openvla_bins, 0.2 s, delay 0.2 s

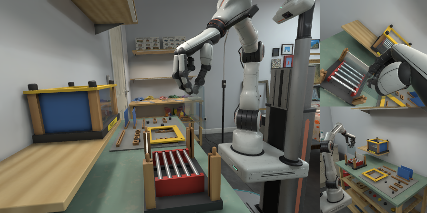R 103 -59 513, -1 98 19, -99 2 -15, 0, tips 21 55 176, 34 76 177, 9 74 177, -15 61 79, -31 60 72. Base. Camera 342, -5 -98 -18

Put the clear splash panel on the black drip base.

130 137 120 128 128 128 0 128 128 128 128 128 128 128 128 128 128 128 128 128 128 128 128 128 128
